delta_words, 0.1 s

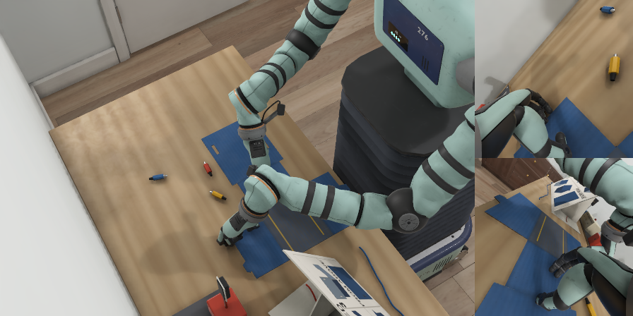R -16 1268 772, 0 100 0, 15 0 -99, 39, tips 13 14 105, 18 65 106, 3 65 105. L -71 1280 618, 16 98 9, 86 -18 47, 23, tips 13 -15 90, 13 -64 92, 5 -37 63. Base. Camera 2042, -5 84 55, 100 6 0

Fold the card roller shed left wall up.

R left 1 down 6 away 1 tipaway 0 open 5t500498500i500502500m501504501 L away 2 tipaway 0 close 2t500500500i501505499m500500500
